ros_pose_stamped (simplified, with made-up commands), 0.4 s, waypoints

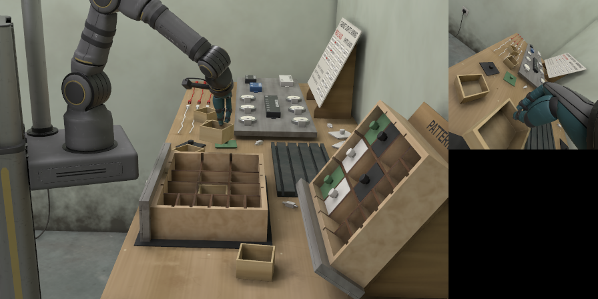R 403 -118 146, 2 4 -100, 58 81 5, 0, tips 14 34 104, 18 44 105, 3 42 105. Base. Camera -85 -1601 593, 30 90 -32, 95 -31 1
pose: {position: {x: 0.4033, y: -0.1180, z: 0.1461}, orientation: {x: 0.306, y: 0.952, z: 0.024, w: 0.005}}
gripper: {position: 0.0000}
thumb: {thumb_x: 0.0142, thumb_y: 0.0340, thumb_z: 0.1041}
index: {index_x: 0.0175, index_y: 0.0444, index_z: 0.1048}
middle: {middle_x: 0.0030, middle_y: 0.0424, middle_z: 0.1049}
base: {forward: 0.0000, left: 0.0000, turn_left: 0.000}

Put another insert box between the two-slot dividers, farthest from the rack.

pose: {position: {x: 0.2724, y: -0.2252, z: 0.1347}, orientation: {x: 0.159, y: 0.987, z: 0.025, w: 0.000}}
thumb: {thumb_x: 0.0172, thumb_y: 0.0720, thumb_z: 0.0791}
index: {index_x: 0.0156, index_y: 0.0198, index_z: 0.0889}
middle: {middle_x: 0.0052, middle_y: 0.0265, middle_z: 0.0939}
